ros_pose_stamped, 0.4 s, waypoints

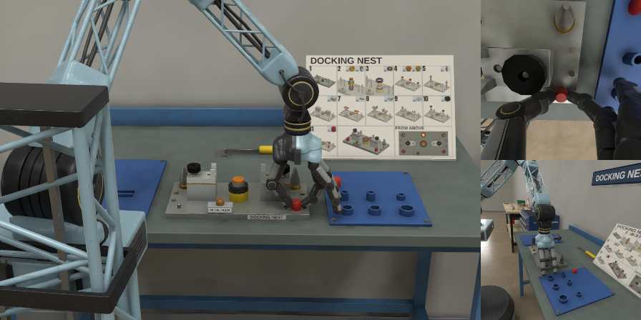R 495 -389 32, 1 -1 -100, 8 -100 1, 16, tips 0 -20 175, 30 99 175, 0 19 177, -30 94 176. Base. Camera -912 -462 750, 91 13 -40, 14 -99 -1
pose: {position: {x: 0.4951, y: -0.3888, z: 0.0324}, orientation: {x: 0.999, y: 0.040, z: 0.003, w: 0.004}}
gripper: {position: 0.0162}
thumb: {thumb_x: 0.0000, thumb_y: -0.0204, thumb_z: 0.1748}
index: {index_x: 0.0303, index_y: 0.0991, index_z: 0.1748}
middle: {middle_x: 0.0000, middle_y: 0.0191, middle_z: 0.1771}
ring: {ring_x: -0.0303, ring_y: 0.0945, ring_z: 0.1761}
base: {forward: 0.0000, left: 0.0000, turn_left: 0.000}

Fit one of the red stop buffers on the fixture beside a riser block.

pose: {position: {x: 0.4952, y: -0.3889, z: 0.0349}, orientation: {x: 0.999, y: 0.040, z: 0.002, w: 0.003}}
gripper: {position: 0.0017}
thumb: {thumb_x: 0.0000, thumb_y: 0.0072, thumb_z: 0.1613}
index: {index_x: 0.0303, index_y: 0.0987, index_z: 0.1750}
middle: {middle_x: 0.0000, middle_y: -0.0244, middle_z: 0.1522}
ring: {ring_x: -0.0303, ring_y: 0.0945, ring_z: 0.1760}
base: {forward: -0.0002, left: -0.0001, turn_left: 0.000}
